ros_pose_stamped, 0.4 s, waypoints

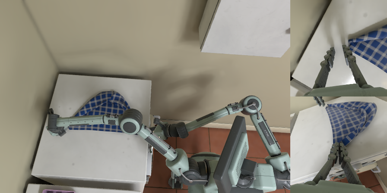R 292 444 881, 12 81 -57, 86 -37 -35, 2. L 265 858 884, 18 18 -97, 71 -70 0, 28. Camera -124 434 2070, 47 0 -88, 6 -100 3
right_pose: {position: {x: 0.2921, y: 0.4437, z: 0.8814}, orientation: {x: -0.779, y: -0.421, z: -0.276, w: 0.372}}
right_gripper: {position: 0.0019}
left_pose: {position: {x: 0.2651, y: 0.8585, z: 0.8844}, orientation: {x: -0.915, y: -0.381, z: -0.120, w: 0.048}}
left_gripper: {position: 0.0277}

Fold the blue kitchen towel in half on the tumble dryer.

right_pose: {position: {x: 0.2920, y: 0.4431, z: 0.8817}, orientation: {x: -0.779, y: -0.421, z: -0.276, w: 0.373}}
right_gripper: {position: 0.0013}
left_pose: {position: {x: 0.2885, y: 0.8401, z: 0.9294}, orientation: {x: -0.950, y: -0.291, z: -0.110, w: 0.034}}
left_gripper: {position: 0.0347}
